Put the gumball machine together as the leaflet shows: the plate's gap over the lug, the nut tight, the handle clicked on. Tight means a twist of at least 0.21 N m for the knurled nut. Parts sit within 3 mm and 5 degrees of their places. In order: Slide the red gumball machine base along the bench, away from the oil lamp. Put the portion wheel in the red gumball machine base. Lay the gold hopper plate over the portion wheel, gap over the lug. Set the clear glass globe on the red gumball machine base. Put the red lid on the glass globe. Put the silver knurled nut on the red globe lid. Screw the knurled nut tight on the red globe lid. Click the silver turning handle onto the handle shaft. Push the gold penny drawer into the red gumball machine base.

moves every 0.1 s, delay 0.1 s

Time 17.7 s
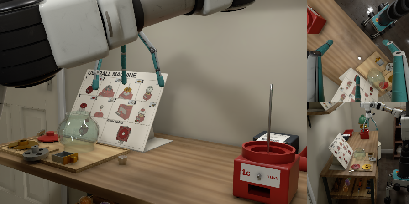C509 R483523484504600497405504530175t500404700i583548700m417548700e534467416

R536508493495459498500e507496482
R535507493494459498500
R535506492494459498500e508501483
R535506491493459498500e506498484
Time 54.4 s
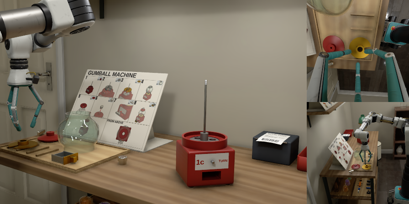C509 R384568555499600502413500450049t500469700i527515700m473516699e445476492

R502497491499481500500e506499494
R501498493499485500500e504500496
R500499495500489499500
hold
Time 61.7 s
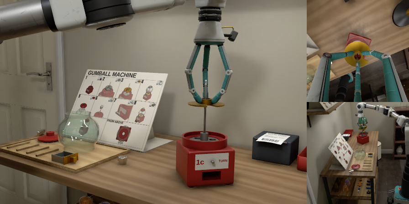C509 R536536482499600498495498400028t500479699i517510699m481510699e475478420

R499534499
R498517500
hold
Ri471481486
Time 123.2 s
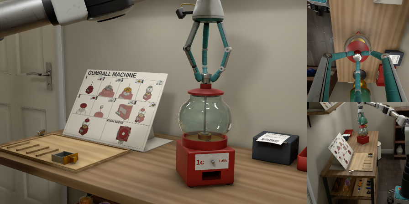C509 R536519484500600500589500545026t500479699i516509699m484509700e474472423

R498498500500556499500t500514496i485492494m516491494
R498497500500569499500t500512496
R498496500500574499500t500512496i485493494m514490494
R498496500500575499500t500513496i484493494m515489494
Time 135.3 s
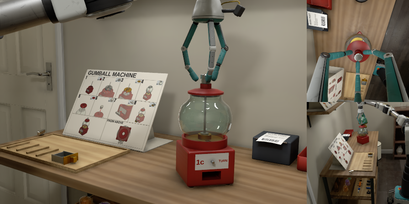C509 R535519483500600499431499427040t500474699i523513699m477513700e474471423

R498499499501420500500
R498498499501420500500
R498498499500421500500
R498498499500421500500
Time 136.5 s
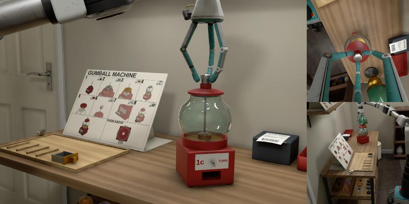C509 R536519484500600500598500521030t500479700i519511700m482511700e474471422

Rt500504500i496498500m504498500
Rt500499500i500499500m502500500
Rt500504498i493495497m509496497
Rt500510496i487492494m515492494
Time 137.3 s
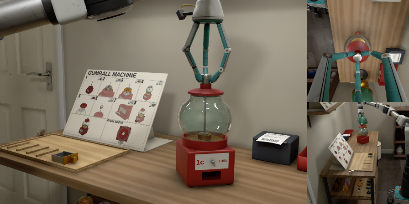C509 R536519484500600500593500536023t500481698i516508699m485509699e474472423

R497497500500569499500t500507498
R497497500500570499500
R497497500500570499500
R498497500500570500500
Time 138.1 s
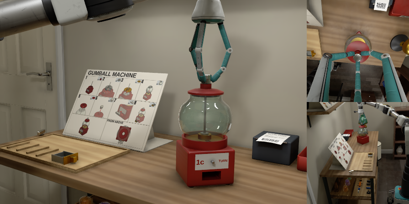C509 R536519482500600499542500409023t500481698i515509699m484509699e474472423

R498497500500571499500t500507498i490496496m511493496
R498497500500571500500t500507498i489495496
R498497500500571500500t500508498i487493496m513492495
R498497501500570500500t500510497i485492495m515490494
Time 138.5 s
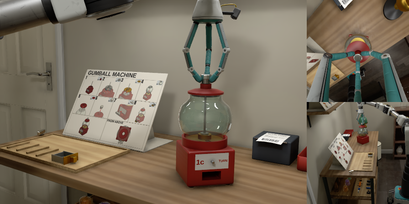C509 R535519482500600499466499406023t500482698i515509699m484509699e474471422

R498497501500570499500i484491494m516490494
R498497501500570499500
R498497501500570499500
R498496501500570500500m515489494
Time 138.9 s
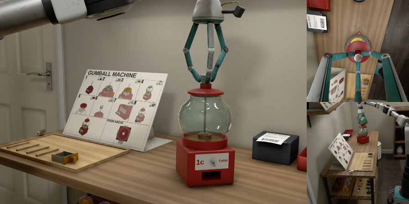C509 R535519483500600500410500457022t500483698i515509699m485510699e474471422

R498496500500570500500
R498496500500570500500
R498496500500570500500e499497505
R498496500500571500500
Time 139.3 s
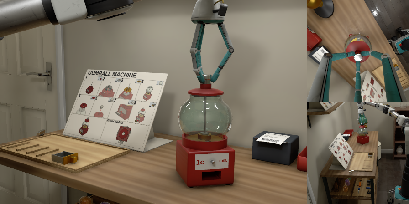C509 R534520484500600500409500541022t500483698i516509699m486509699e474471422

R498496500500571500500i483493493m513489494
R497496500500571500500
R497496500500570500500
R497496500500570500500
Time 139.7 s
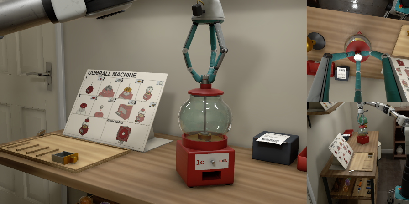C509 R535520484499600500456500590022t500482698i516508699m486509699e474471422

R497496500500570500500
R498495500500570500500
R498495501500559500500
R498495501500538500500
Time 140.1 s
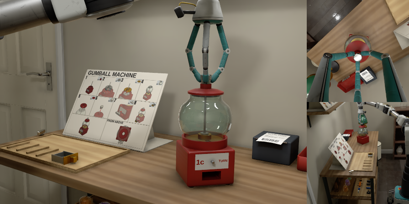C509 R536520484499600500540500592022t500482698i515508699m486508699e474471423

Rt500511497i483494494m514492494
hold
hold
hold
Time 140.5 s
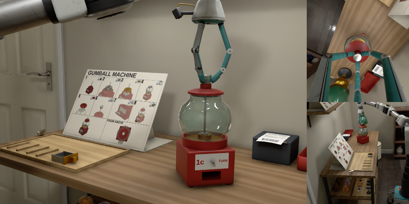C509 R536520484499600500561500579022t500481698i515508699m486507699e474471423

R497496500500494499500t500508498i488495496m511494496
R497496500500485499500t500503499i496498499m504498499
R497496500500466499500t500499500i501500500m499500500
R497496500500447500500t500499500i501500500m499501500
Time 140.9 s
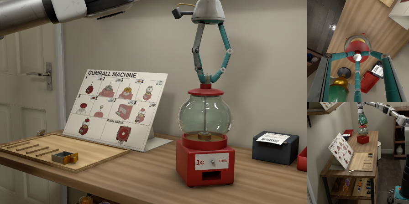C509 R536520484500600500557500582023t500481699i515509699m485507699e474471422

R498497500500433500500t500498500i502501500
R498498499500427500500i502501499m499502499
R498499499500426500500t500495500i505503500m496504500e500500502
R498499498500426500500t500494500i505503500m494505500
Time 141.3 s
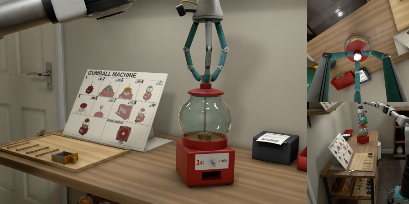C509 R535519484500600500486500599029t500478699i518510699m482509699e474471422

R498499499500425500500t500496501
R498499499500425500500
R499499500500425500500
R499498500500425500500
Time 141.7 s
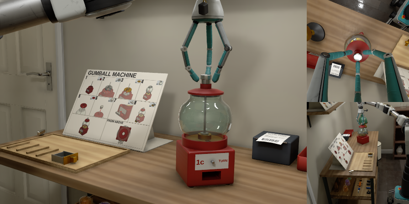C509 R534519484500600500424500565040t500473700i522513699m477513699e474471422

R498498500500425500500
R498498500500425500500
R498499500500425500500
R498498500500425500500
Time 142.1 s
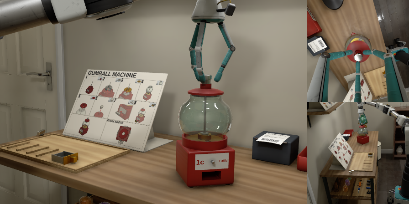C509 R535519483499600500403499477040t500473700i522513699m477513699e474471423

R498498500500425500500
R498498500500426500500
R498499500500426500500e499500502
R497499499500425500500
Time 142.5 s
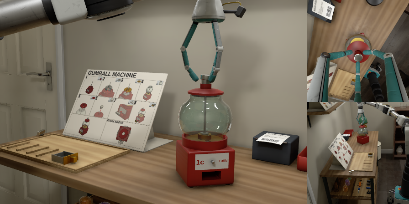C509 R535519482499600499442499418040t500473700i522513699m477513699e474472423

R497499500500425500500
R497498500501425500500
R498499501501425500500
R498499500501425500500
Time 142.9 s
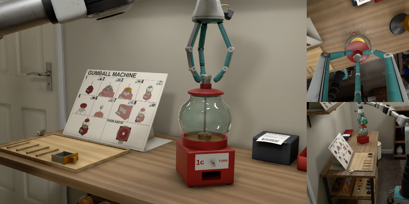C509 R536519482500600499521499402040t500473700i522513699m477513699e474471423

R498499500500425500500
R498499500500425500500t500503500i499499501m502499500
R498499500500425500500t500509500i494497501m507496500
R498498500500429500500t500502500i499500500m502499500
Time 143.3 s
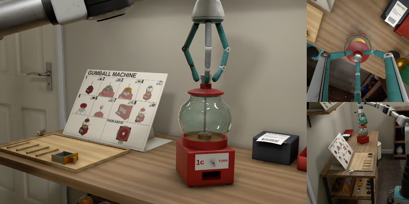C509 R536519483500600500587500450040t500474700i522513699m477513699e474472423

R497498499500449500500t500510497i487493496m513493496
R497498499500471500500t500503500i498499500m502499500
Rt500500501i497498501m499501501
Rt500507498i492494498m510494497
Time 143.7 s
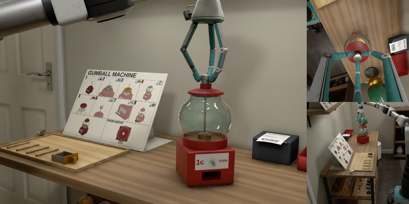C509 R536519484500600500599500511025t500481699i515509698m483510699e474472423

Rt500520492i475485489m527485489
Rt500523491i472484487m529483487
R498497500500512500500t500521492i474485488m526485488
R498495500500533499500t500521492i474485487m525484488e499498503
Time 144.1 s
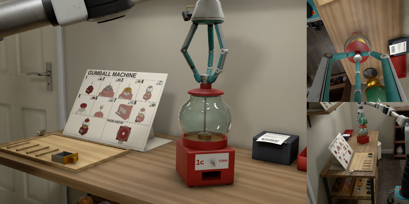C509 R536520484500600500599500514019t500483698i513508698m486509698e474473422

R498495500500553499500t500522491i473484486m527483487e499495504
R498495500500565499500t500525490i470483484m529481485
R498495500500570500500t500526490i468482483m531479484
R498495500500571500500t500527489i467481482m532478482
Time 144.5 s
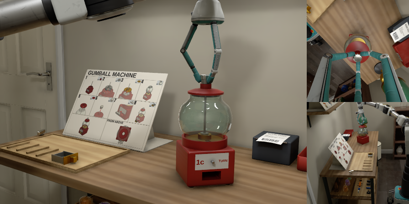C509 R536520483500600499595500469019t500483698i513507698m486509698e474471422

R497495500500571499500m533478482
R497495500500571499500
R497495500500571499500
R497495500501572499500i467480482m533477482
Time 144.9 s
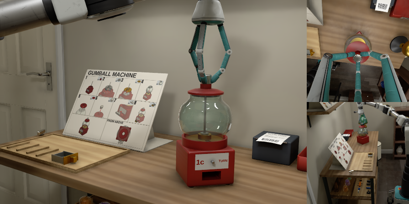C509 R536520483500600499545499411018t500484697i512508698m486509698e474471422

R497495500500572499500
R497495500500572499500
R497495500500571500500
R497494500500571500500
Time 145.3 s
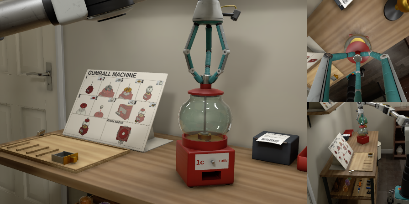C509 R535520482500600499468499405018t500484697i512508698m486509698e474472422

R497494500500571499500
R497494500500571499500e500497505
R497494501500571499500t500526490i467479481m533476481e499495505
R498494501500572499500e499496506
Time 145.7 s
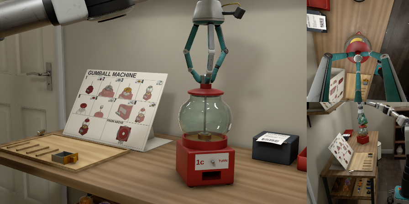C509 R535520482499600499410499456018t500484697i512508698m487510698e474472422

R498494501500572499500
R498494501500572499500m532475481
R498494501500571500500
R498494501500571500500i465480481m530474482
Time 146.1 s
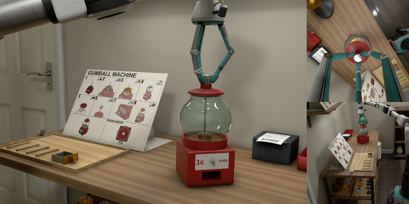C509 R534520483499600500406500533018t500484697i513507698m488510698e474471422

R498494500500559500500
R497494500500539499500i462484481m527472483
Rm525471483
Rt500526490i460487480
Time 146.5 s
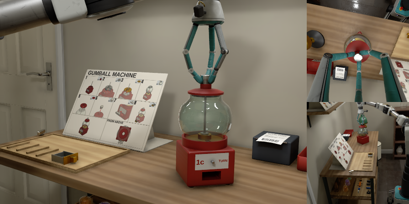C509 R535520484499600500447500585018t500484697i516504698m490511698e474471422

hold
Rt501525490i460488480m524471483
R498494500500504500500
R498494500500522500500
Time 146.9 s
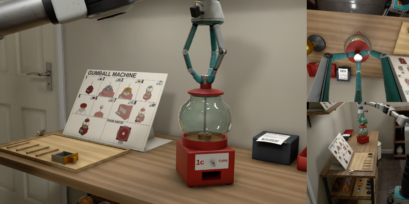C509 R535520484500600500452500588018t500484697i515504698m489510698e474471422

R498494500500539500500t501525490i460488480m525470482
R498494500500538500500
R498494500500525500500
Rt501526490i459489480m524469482
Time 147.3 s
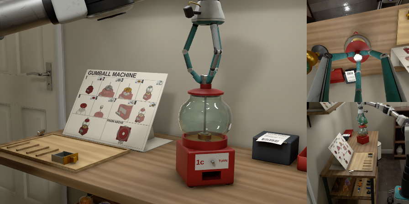C509 R535520484499600500483500599018t500484697i515504698m489509698e474471422

hold
Rt501526490i458491479m524468482
Rt501525490m523468482
R498494500500511499500t501525491i458491480
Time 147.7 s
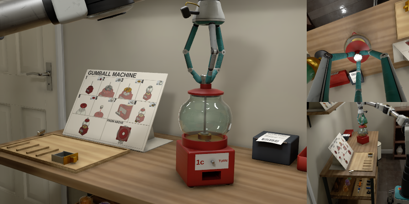C509 R535520484499600500488500599018t500484697i515504698m489509698e474471422

R498493500500528499500t501525491i458492480
R498493500500545499500t501525490i457492479m523468482
R498493500500556499500t501525490m523467482
R498493499500550500500t502525491i457494480m522467482
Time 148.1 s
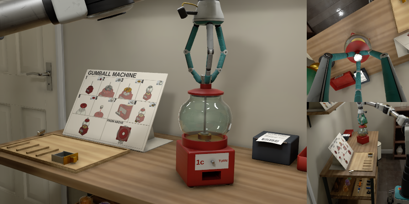C509 R535520484500600500509500600018t500484697i515504698m489509698e474471422

R498493499500534500500t502525490i457496480m522466482
Rt500527489i465486483m532482483
Rt500527490i465488484m530481484
Rt500526490i464490484m528479485
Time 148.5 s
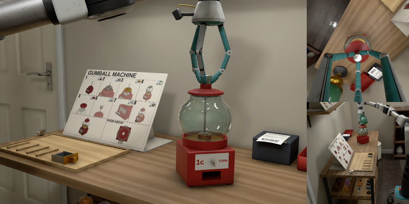C509 R536521484499600500550500587016t500484697i515501697m490508697e474471422

Rt500523491i465492485m525478486
R497493500500500499500t500517494i475492490m518484491
R497493500500495499500t500506498i491498497m506494497
R497493500500486499500t500500499i501500500m500500499
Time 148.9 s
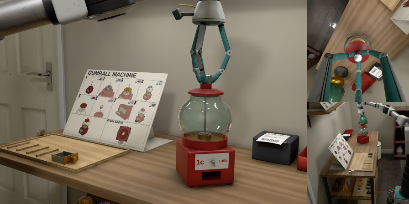C509 R536521484499600500551500586016t500485698i515500698m491509698e474472421

R498493500500467500500t500500499i501501500m500500499
R498494500500448500500t500499500i502501500m499501500e499497507
R497495499500433500500t500500499i501500499m500501499
R497497499500427500500t500497500i503503499m497502499
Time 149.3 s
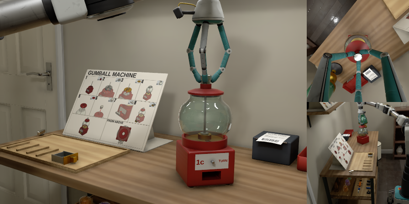C509 R536519484500600501516499599025t500481698i520504699m486511699e474470422

R497499499500425500500t500493501i504507500m493503500
R498501500499425500500t500491502i504510501m491502501
R498500500500425500500t500495501i502507501
R498499500500425500500t500499500m497500501
